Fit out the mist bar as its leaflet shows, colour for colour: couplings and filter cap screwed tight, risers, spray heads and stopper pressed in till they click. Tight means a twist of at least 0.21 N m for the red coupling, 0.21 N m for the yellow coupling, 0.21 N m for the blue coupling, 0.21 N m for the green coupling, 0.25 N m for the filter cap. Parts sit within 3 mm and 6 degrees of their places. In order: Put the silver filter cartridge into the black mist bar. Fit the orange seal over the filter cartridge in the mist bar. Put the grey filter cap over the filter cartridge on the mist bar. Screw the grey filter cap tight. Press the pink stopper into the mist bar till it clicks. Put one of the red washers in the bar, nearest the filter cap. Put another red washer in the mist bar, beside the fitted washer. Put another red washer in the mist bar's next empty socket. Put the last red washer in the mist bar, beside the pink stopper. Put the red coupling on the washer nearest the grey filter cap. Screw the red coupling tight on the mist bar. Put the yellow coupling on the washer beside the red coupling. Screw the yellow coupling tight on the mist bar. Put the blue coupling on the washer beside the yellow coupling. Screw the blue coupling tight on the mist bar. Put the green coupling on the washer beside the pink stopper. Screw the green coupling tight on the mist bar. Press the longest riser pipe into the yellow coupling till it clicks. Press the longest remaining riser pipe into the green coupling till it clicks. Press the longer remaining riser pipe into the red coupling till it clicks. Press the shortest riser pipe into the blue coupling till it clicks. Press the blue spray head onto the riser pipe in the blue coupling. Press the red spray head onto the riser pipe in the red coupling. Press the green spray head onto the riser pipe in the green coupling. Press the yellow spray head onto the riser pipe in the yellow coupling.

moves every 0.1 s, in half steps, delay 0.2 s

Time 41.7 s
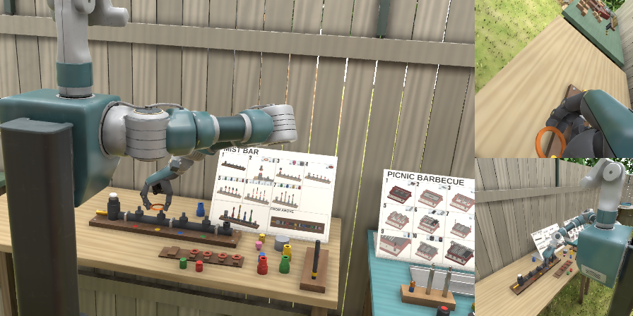C518 R443652596501600499403501522038t515521624i524574625m507575625r490542556l478542551e526571545

R435488554e449500562
R435492553e450504555
R435490553e447508552
R435490553e447506547
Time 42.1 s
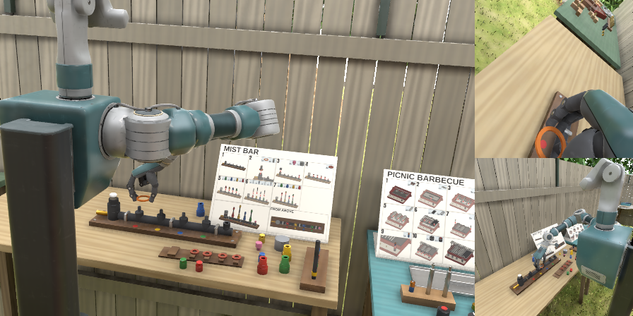C518 R430650607500600499403501522038t515521624i524574625m507575625r490542556l478542551e516571559

R435492553e443504547
R436494551e443508543
R440490548e443510538
R445490546e445510533
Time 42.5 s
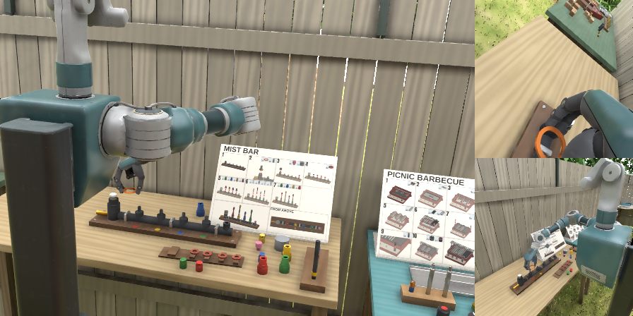C518 R417649619500600499403501522038t515521624i524574625m507575625r490542556l478542551e504572570

R450496542e447512529
R455500536e453514523
R463510529e460518518
R472526520e467524512
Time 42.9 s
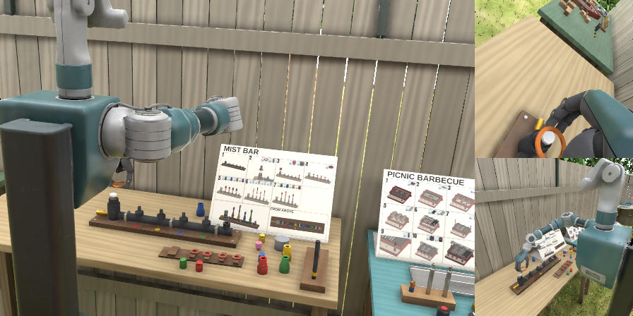C518 R406647628501600499403501522038t515521624i524574625m507575625r490542556l478542551e493574577

R481536511
R488534505
R493534501
R496530498
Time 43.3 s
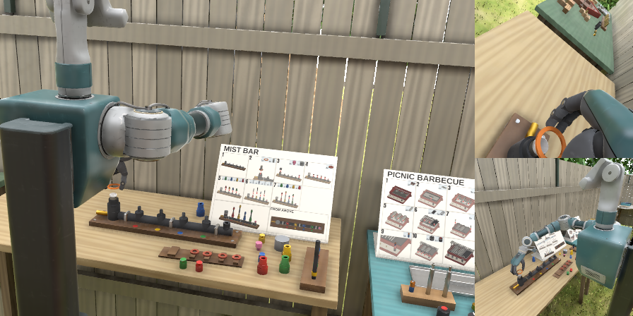C518 R401652633500600499403501522038t515521624i524574625m507575625r490542556l478542551e485578580

R498524499
R498520499
R496514498
R496506498
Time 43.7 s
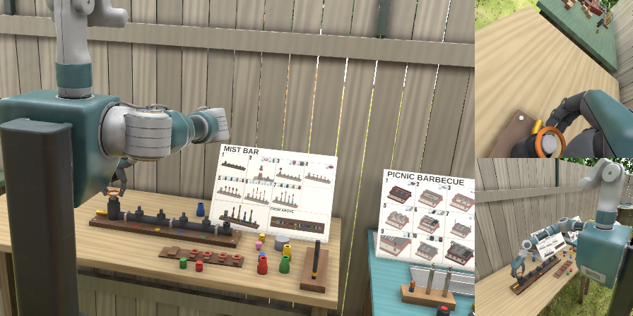C518 R401659633500600500403500522038t515521624i524574625m507575625r490542556l478542551e484582580

R497504496
hold
hold
R498498499
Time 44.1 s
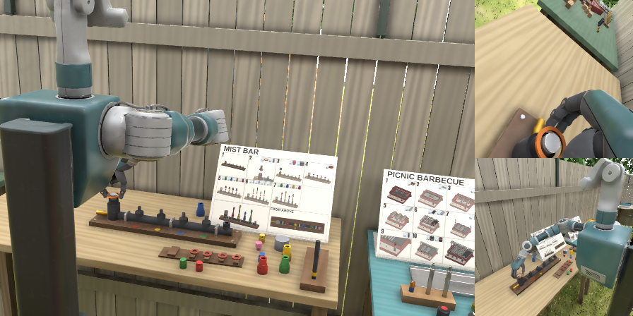C518 R401660633500600500403500522038t515521624i524574625m507575625r490542556l478542551e483584580

hold
R496500498
R497502496
R497506496
R497508496
R497510496
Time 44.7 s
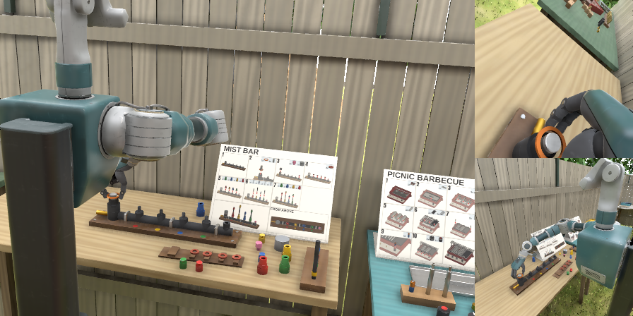C518 R401660633500600500403500522038t515521624i524574625m507575625r490542556l478542551e483584580

R496510498
R496510498
R496508498
R496510498e495504502
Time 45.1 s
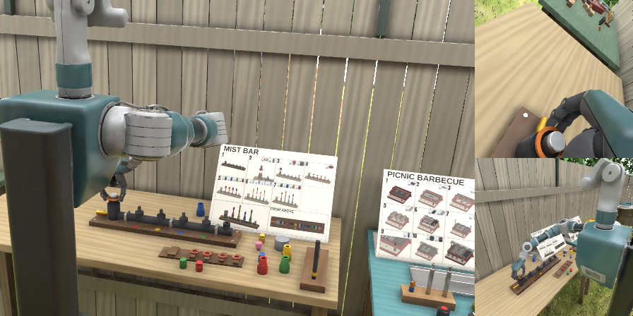C518 R401663633500600500403500522038t515521624i524574625m507575625r490542556l478542551e483585580

R498510499e495504502
R498510499
R499508497
R499508497
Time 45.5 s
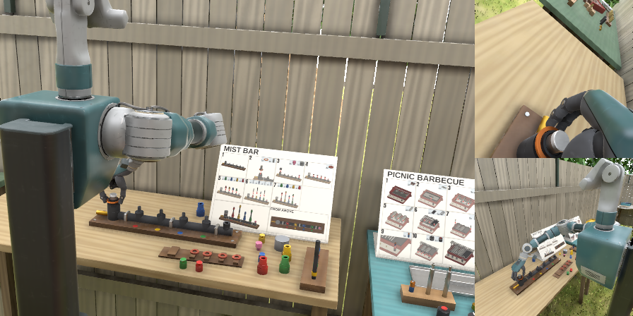C518 R401665633500600500403500522038t515521624i524574625m507575625r490542556l478542551e482586580

hold
hold
R496500498
hold
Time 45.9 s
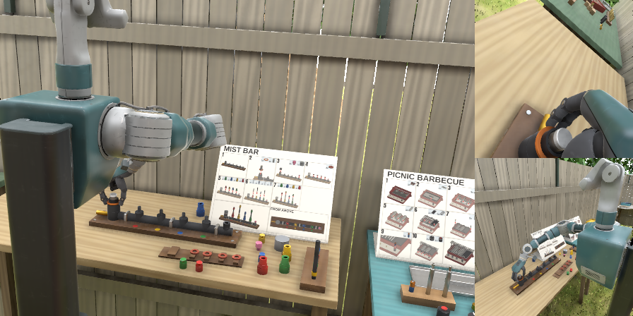C518 R401666633500600500403500522038t515521624i524574625m507575625r490542556l478542551e482587580

hold
Rt500507499m500496499r500501500
Rt500502500i500499500m500499500
Rt500499500i500501500m500501500r500499500
Rt500499500i500502500r500499500
Rt500498500i500502500m500502500
Rt500498500i500503500m500503500
Rt500494500i500506500m500506500r500500501l500499501
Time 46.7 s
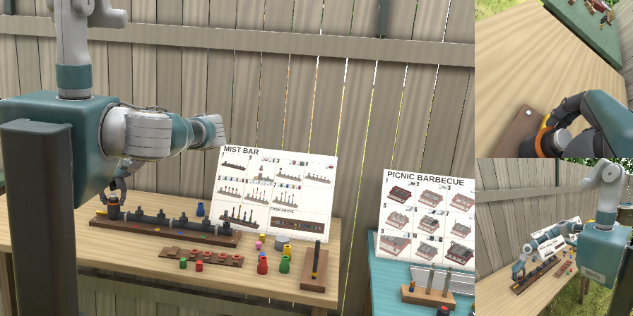C518 R401666633500600500403500522041t515519624i524575625m507576625r490542556l478542551e482587580

Rt500491500i500508500m500508500r500499504
Rm500505500r500499507l501498505
Rl501499503
Rl501499506
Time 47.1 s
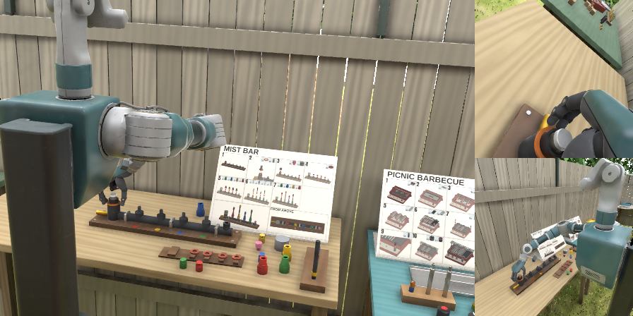C518 R401666633500600500403500522052t515514625i524581625m507582625r490541557l478541552e482587580

Rr500499503
Rr500500502l500499504
Rr500500502l500500502
Rr500500502l500500501
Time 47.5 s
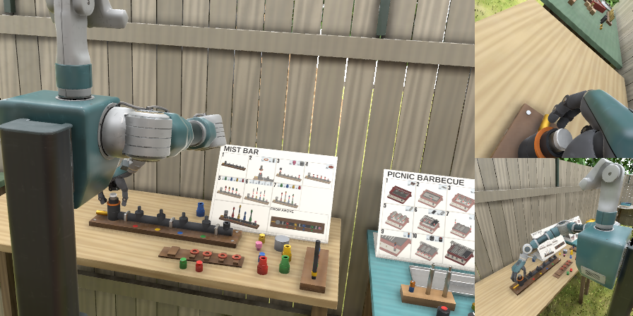C518 R401666633500600500403500522059t515510624i524584625m507584625r490540563l479540557e482587580

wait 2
R499490497
R499480497
R498466499
R496454498
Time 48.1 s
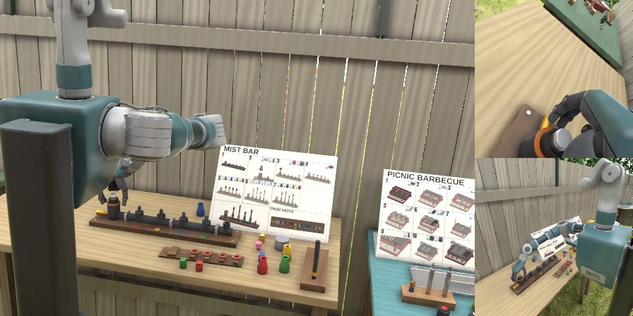C518 R401666633500600500403500522059t515510624i524584625m507584625r490540566l478539559e482587580

R499440497e511462501
R507434495e516456499
R530444488e538464488
R559462480500498500500e556480477
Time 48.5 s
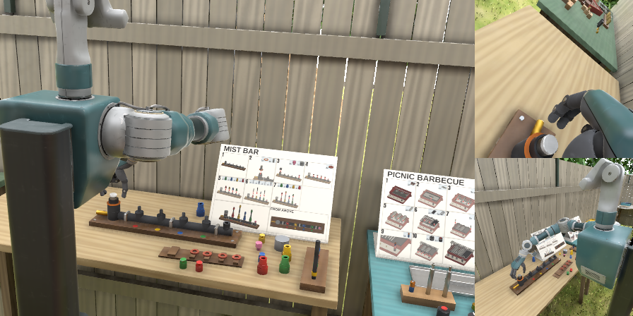C518 R401657633500600500403500522059t515510624i524584625m507584625r490540566l478539559e484581580

R585482473500496500500e572494464
R600496470500496500500e580502453
R607504466500496500500e578508447
R607504466500496500500e573508445
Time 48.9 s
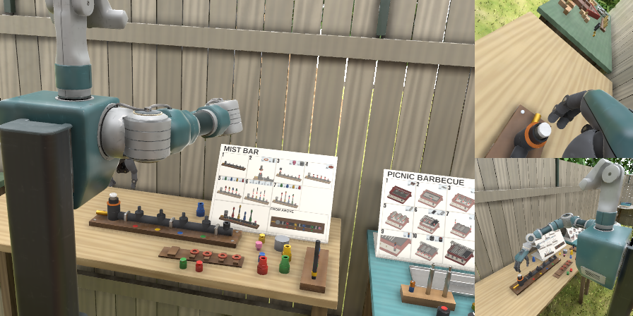C518 R412648629500600500402500521059t515510624i524584625m507584625r490540566l478539559e495575576

R603504469498494499500e567510442
R604504472e561510441
R604504472498496499500e558508438
R605502470500496500500e552506437
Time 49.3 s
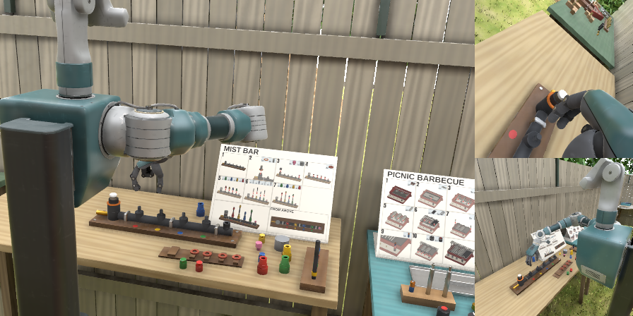C518 R435649623500600501402500518059t515510624i524584625m507584625r490540566l478539559e511576564

R604504467500494500500e547506438
R603502469e541504440
R603504469498496499500e536506442
R605502470498496499500e531502444
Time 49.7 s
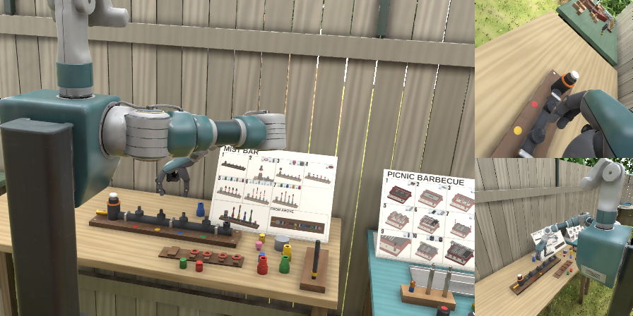C518 R457650617500600501401499515059t515510624i524584625m507584625r490540566l478539559e523577550

R605504470500496500500e526502448
R603508469500496500500e522502451
R603506469498496499500e519502458
R603504469498496499500e515502461
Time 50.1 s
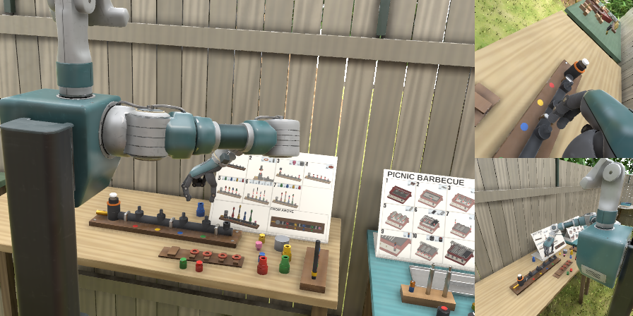C518 R479651611499600500401499512059t515510624i524584625m507584625r490540566l478539559e530578538

R605502470499496497500e513502466
R605502470501496498500e509500473
R606506468500496500500e506504479
R605506470500496500500e504504488
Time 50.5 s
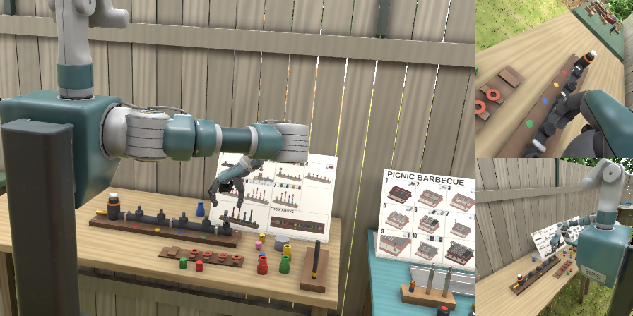C518 R501652605499600500400499509059t515510624i524584625m507584625r490540566l478539559e533578530

R600516474499496497500
R589524482499496497500
R574542490
R561552499
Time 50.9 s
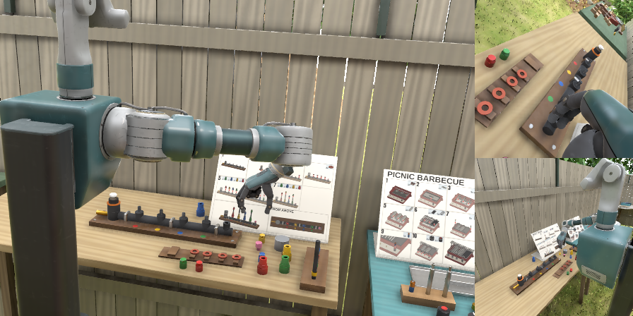C518 R524654599499600501400499507059t515510624i524584625m507584625r490540566l478539559e534579526

R548554502
R538546504
R530538502
R522532500
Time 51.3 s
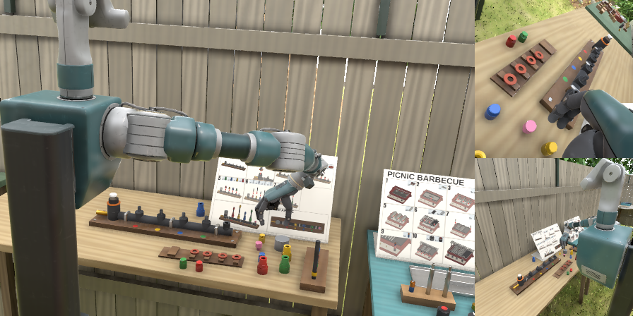C518 R538664599499600500400499505059t515510624i524584625m507584625r490540566l478539559e531585533

R516522499
R507512499
R501504498
hold
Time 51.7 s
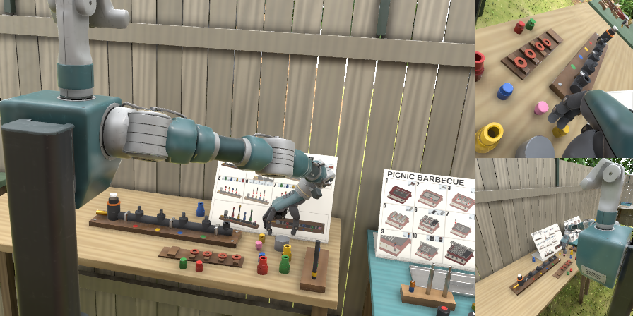C518 R544671599500600500400500505059t515510624i524584625m507584625r490540566l478539559e526591541

hold
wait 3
R496496496
hold
hold
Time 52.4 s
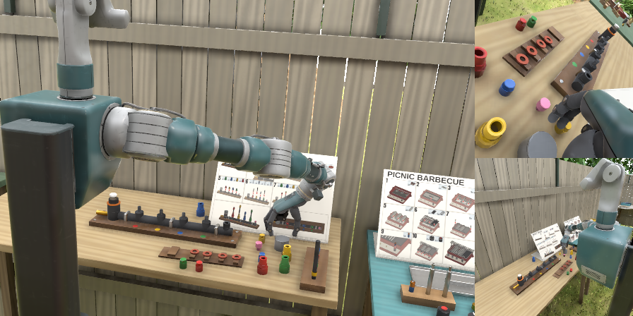C518 R545672599500600500400500505059t515510624i524584625m507584625r490540566l478539559e525592542

hold
R494502499
R494506499
R494514499
R495520497
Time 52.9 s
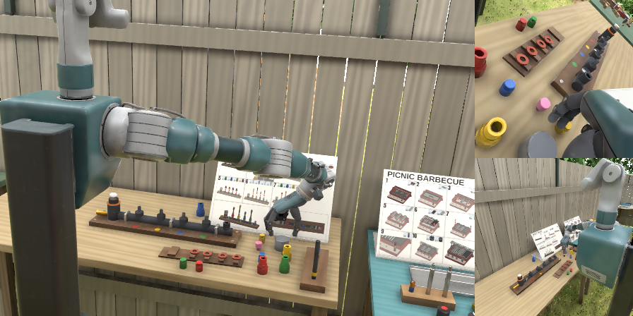C518 R545672599500600500400500505059t515510624i524584625m507584625r490540566l478539559e525592542

R495524497500500500500
R495524497
R494518495e460528540
R492510494e471518526
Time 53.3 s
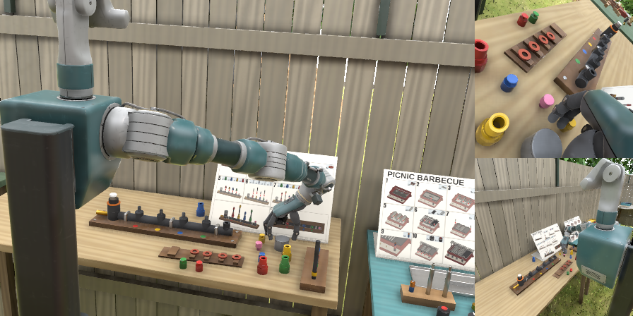C518 R545676600500600500400500505059t515510624i524584625m507584625r490540566l478539559e521596546

Re487508513
hold
hold
hold
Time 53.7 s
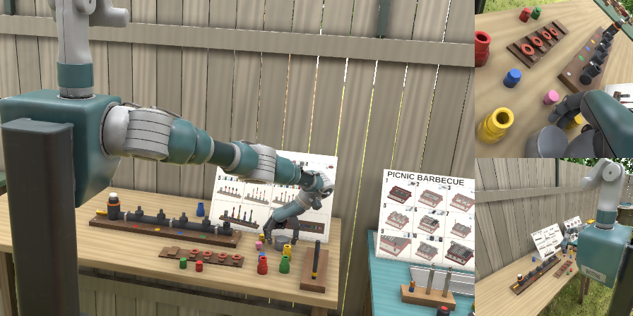C518 R544680600499600500400499505059t515510624i524584625m507584625r490540566l478539559e516600551

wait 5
Rt500505500i500495500m500495500
hold
Ri500495500m500495500
Rt500504500i500495500m500495500
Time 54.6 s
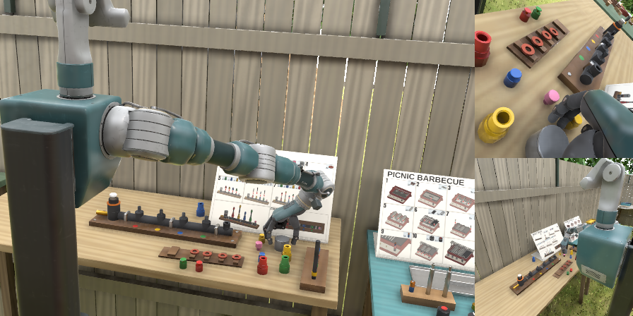C518 R545680600500600500400500505058t515510624i524583625m507583625r490540566l478539559e516599551

Rt500504500i500495500m500495500
Rt500504500i500495500m500495500
Rt500504500i500495500m500495500
Rt500499500i500495500m499500500
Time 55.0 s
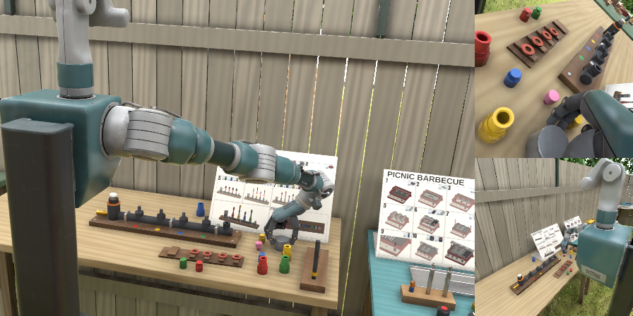C518 R545680600500600500400500505046t515516625i524576625m507577625r490540566l478539559e516599551

Rt500503500i500499500m500499500
Rt501510498i499497499m500496498r500501498l500500499
Rt501518497i499495499m500492498r500500497l501500497
Rt501519496i499492498m500491497
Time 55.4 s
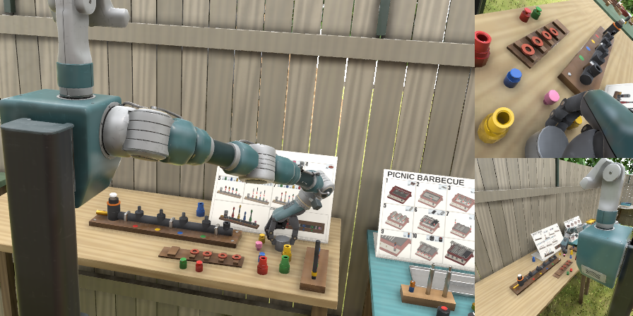C518 R545680600500600500400500505043t515516625i524573626m506575626r490540566l478539559e516599551

Ri499491499m500490498r500500497
Rr500500497l501500498
R494494495t501517497l500500498
R494488495i499491498r500500497l500500498e509494491
R494478495l500500498e527482478
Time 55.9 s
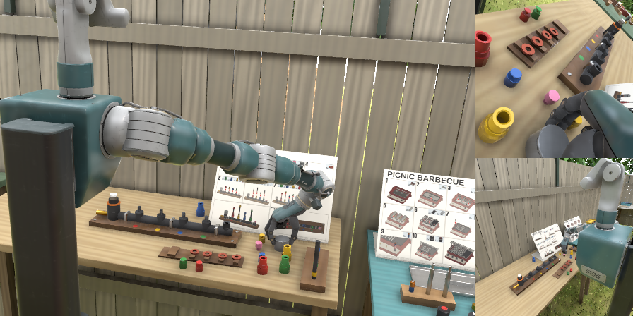C518 R545680600500600500400500505040t515518624i524573626m507574625r490540562l479539556e516599551

R494462495e538468465
R492450494r500501497l500501498e539462463
R487436495e538456461
R477430497e536454460
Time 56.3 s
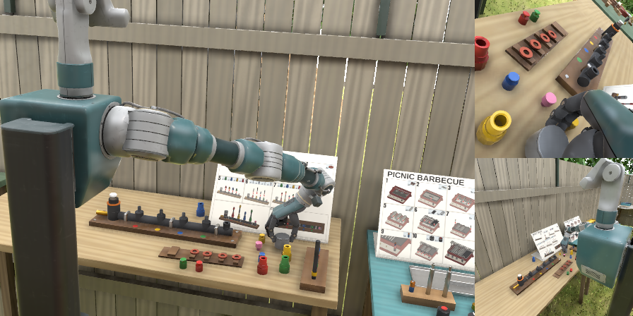C518 R545676600500600500400500505040t515518624i524573625m507574625r490540559l479540554e521595546

R453426501500498500500r500501499l500501499e534452454
R428430502e531456453
R411432502499496502500e522462462
R404436503m499491497r499501499l500501499e514468471
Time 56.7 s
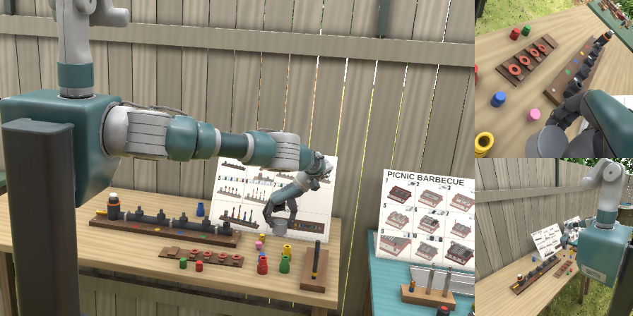C518 R540663600500600500400500505040t515518624i524573625m507574625r490541557l478541552e530585535

R403440505
R404446508502496501500
R401460515502494501500
R395474521500492500500
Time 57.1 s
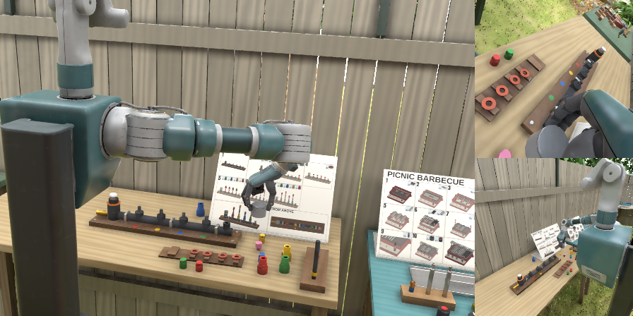C518 R522650601500600500400500503040t515518624i524573625m506574625r490542556l478542551e534577528

R389486525499492502500e486496540
R388492527499492502500e483496547
R391494526500490500500e479500550
R393496527500490500500e475504554
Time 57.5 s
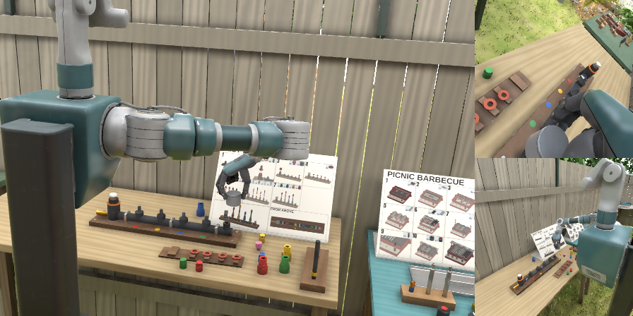C518 R501644605500600500400500498040t515518624i524573625m506573625r490542556l478542551e533575531

R392494528502492501500e470502559
R390496527502492501500e466504559
R390494527502490501500e462504562
R391496526502490501500e457504563
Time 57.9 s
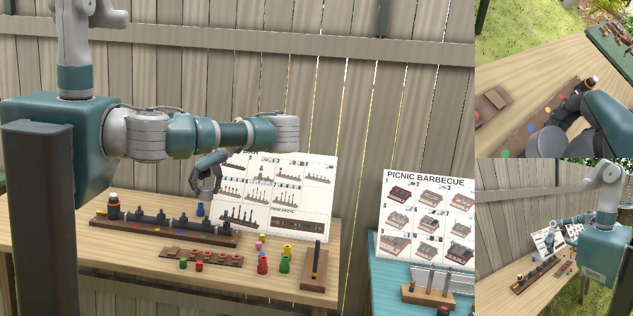C518 R478643611500600499400500491040t515518624i524573625m506573625r490542556l478542551e528575543

R392498524500492500500e453506562
R393492527500492500500e446502562
R393496527500490500500e439506563
R392496528502492501500e435504562
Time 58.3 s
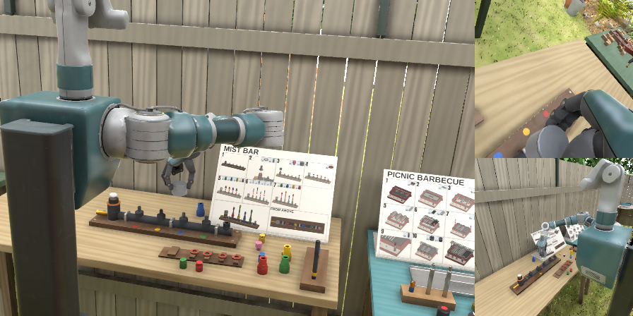C518 R456642617500600500401500485040t515518624i524573625m506573625r490542556l478542551e519575556

R393498527502492501500e429506561
R393496525500492500500e425506556
R399494523500492500500e427506548
R407496520502492501500e426506545
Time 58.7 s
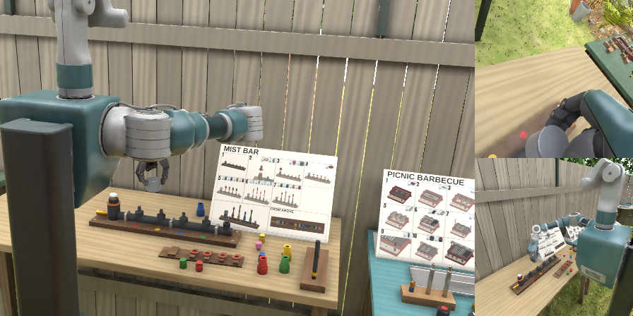C518 R434642623500600500402500479040t515518624i524573625m506573625r490542556l478542551e505576569

R416496520502492501500e430506536
R421498519502494501500e430506532
R431510517500496500500
R443518516
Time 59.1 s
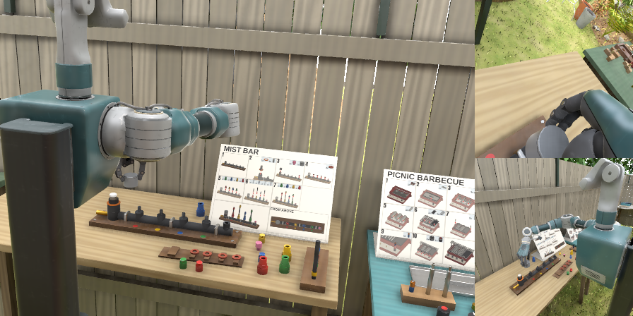C518 R415641628500600500404499473040t515518624i524573625m506573625r490542556l478542551e490577578

R455530513
R465532512
R479534507
R489532504
